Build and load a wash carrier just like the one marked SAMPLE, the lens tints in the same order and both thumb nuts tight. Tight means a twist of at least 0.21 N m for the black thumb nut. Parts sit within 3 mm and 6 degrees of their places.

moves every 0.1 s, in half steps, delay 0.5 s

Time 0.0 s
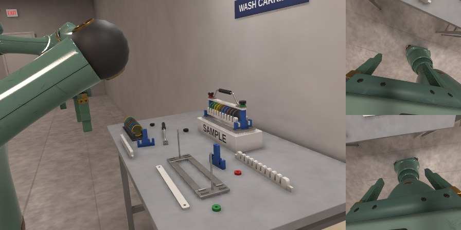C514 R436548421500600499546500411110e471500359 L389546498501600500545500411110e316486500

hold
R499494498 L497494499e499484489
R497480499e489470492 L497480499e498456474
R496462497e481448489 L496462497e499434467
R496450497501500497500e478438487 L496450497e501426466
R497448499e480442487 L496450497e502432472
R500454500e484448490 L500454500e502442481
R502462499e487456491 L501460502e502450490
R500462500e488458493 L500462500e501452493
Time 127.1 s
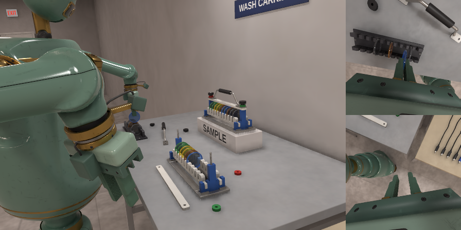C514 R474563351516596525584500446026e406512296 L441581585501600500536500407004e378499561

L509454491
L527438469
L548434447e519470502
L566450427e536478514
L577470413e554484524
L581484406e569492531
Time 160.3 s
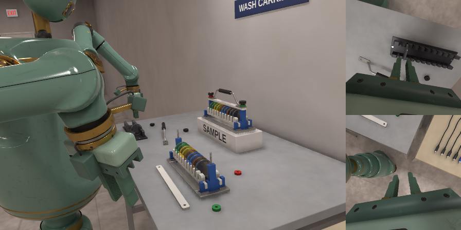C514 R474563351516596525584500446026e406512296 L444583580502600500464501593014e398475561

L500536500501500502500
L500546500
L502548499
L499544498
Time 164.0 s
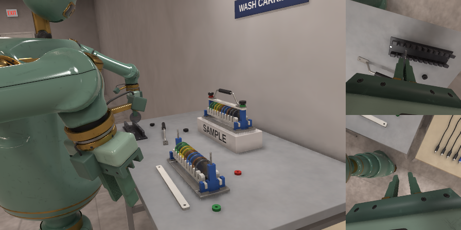C514 R474563351516596525584501446026e406513296 L443581580500600501464499593004e381493561

L562470427e545484523
L574476414
L577480408
L577482404
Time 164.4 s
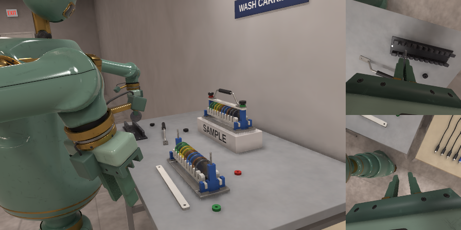C514 R474563351516596525584500446026e406513296 L445579579500600501464499593004e377504561

L575484403
L572484402e605530526
L571484400
L570482398499502498500
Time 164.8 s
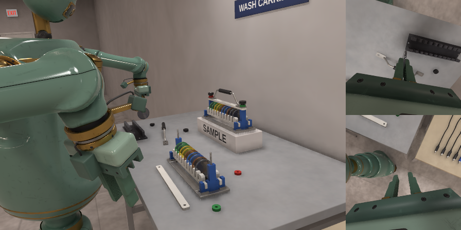C514 R474563351516596525584500446026e406513296 L458573563500600501464499593004e386501565

L565484396
L562482396
L561482394
L559482393
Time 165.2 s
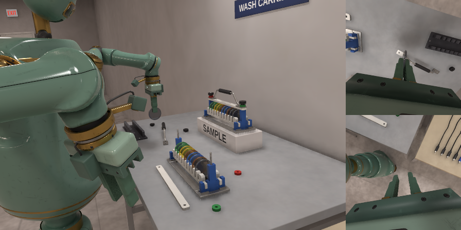C514 R474563351516596525584500446026e406512296 L474569542499600501464499593004e407503572

L555482390e629526441
L552482389e620508432
L550482388
L544482387497500499500
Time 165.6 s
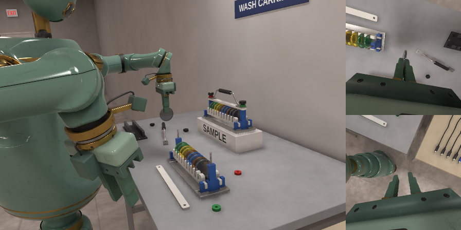C514 R474563351516596525584500446026e406512296 L488565520500600501465499594004e434514572

L542484386
L539484385
L538484383
L535488382
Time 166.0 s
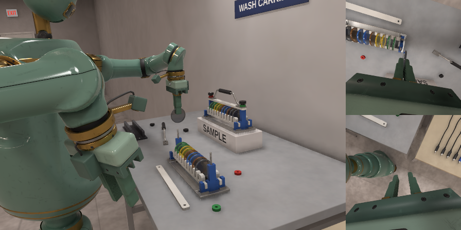C514 R474563351516596525584500446026e406513296 L499562500499600501465499594004e462520560

L532500384
L529528392e535528400
L525558407
L519584435
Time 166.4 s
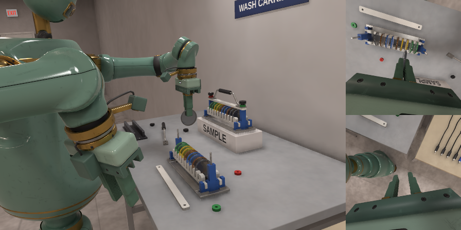C514 R474563351516596525584500446026e406513296 L509558472499600501465499594004e482519540

L512594461
L505584482
L501560497497500499500
L501532502
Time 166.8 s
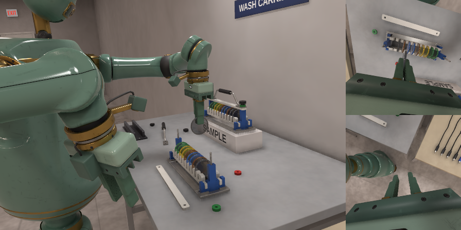C514 R474563351516596525584500446026e406513296 L516561448498600501465499594004e493518517

L499512503
hold
hold
hold
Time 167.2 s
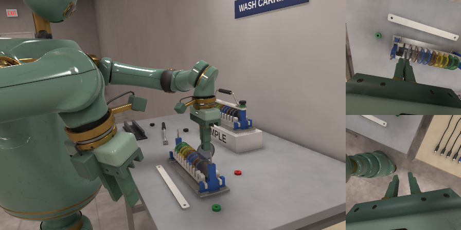C514 R474563351516596525584500446026e406513296 L519578440499600500465499594004e494532507

hold
hold
L501498502
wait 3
L497514499
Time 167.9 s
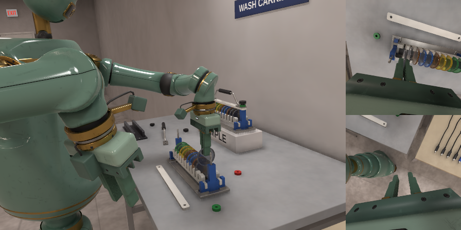C514 R474563351516596525584500446026e406513296 L519581440499600500465500594004e493535507

L496528497
L496532497
L499530498
L500528500
L500528500
